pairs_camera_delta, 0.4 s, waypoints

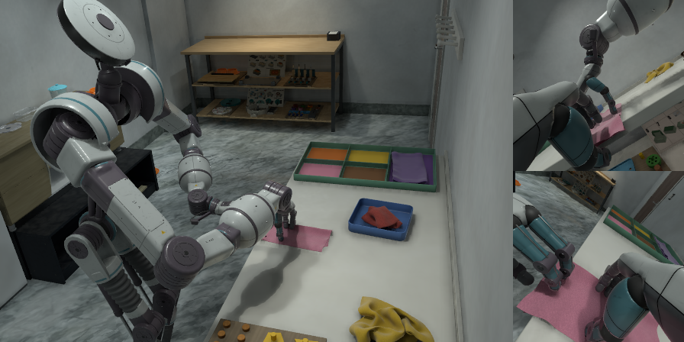R 105 224 1760, 7 89 45, 37 -44 82, 61, tips 21 17 153, 30 98 155, 6 98 154. L -9 224 1799, 72 69 9, -61 56 55, 50, tips 22 -23 153, 30 -93 154, 6 -93 155. Base. Camera 1024, -7 -89 -45

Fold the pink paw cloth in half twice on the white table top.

R: position x=-1 y=+3 z=+1 rotation rx=+0.1 ry=+0.0 rz=+0.1 grip=-2 thumb thumb_x=+3 thumb_y=+1 thumb_z=+0 index index_x=+0 index_y=+0 index_z=+0 middle middle_x=+0 middle_y=+0 middle_z=+0 | L: position x=+14 y=+7 z=-3 grip=-1 thumb thumb_x=+0 thumb_y=-1 thumb_z=+0 index index_x=+0 index_y=+1 index_z=+0 middle middle_x=+0 middle_y=+1 middle_z=+0 | base forward=+0 left=+0 turn_left=+0.0
